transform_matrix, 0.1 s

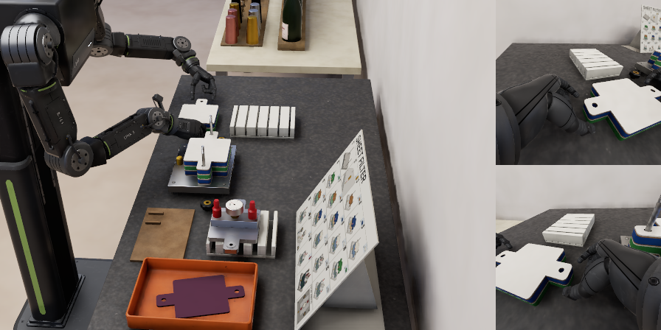R 366 185 833, 0 71 -70, 100 -1 0, 35, tips 13 7 104, 13 72 105, 5 37 63, -8 34 55, -18 33 50. L 367 409 833, 0 -71 -70, -100 1 0, 39, tips 13 -3 105, 13 -73 105, 5 -37 63, -8 -34 55, -17 -33 50. Base. Camera 698 -1558 1882, -8 83 -56, 100 8 -1
right matrix: 0.004 1.000 0.003 0.366 0.704 -0.005 0.710 0.185 0.710 -0.001 -0.704 0.833; gripper: 0.035; thumb: 0.013 0.007 0.104; index: 0.013 0.072 0.105; middle: 0.005 0.037 0.063; ring: -0.008 0.034 0.055; little: -0.018 0.033 0.050
left matrix: -0.004 -1.000 -0.004 0.367 -0.703 0.006 -0.711 0.409 0.711 0.000 -0.703 0.833; gripper: 0.039; thumb: 0.013 -0.003 0.105; index: 0.013 -0.073 0.105; middle: 0.005 -0.037 0.063; ring: -0.008 -0.034 0.055; little: -0.017 -0.033 0.050
base: 0.000 0.000 0.000

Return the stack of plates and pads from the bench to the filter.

right matrix: 0.008 1.000 0.007 0.365 0.706 -0.010 0.708 0.202 0.708 0.000 -0.706 0.814; thumb: 0.012 0.006 0.104; index: 0.013 0.073 0.105; ring: -0.009 0.034 0.055
left matrix: -0.008 -1.000 -0.007 0.367 -0.709 0.011 -0.705 0.392 0.705 -0.001 -0.709 0.814; gripper: 0.037; thumb: 0.013 -0.006 0.105; index: 0.013 -0.072 0.106
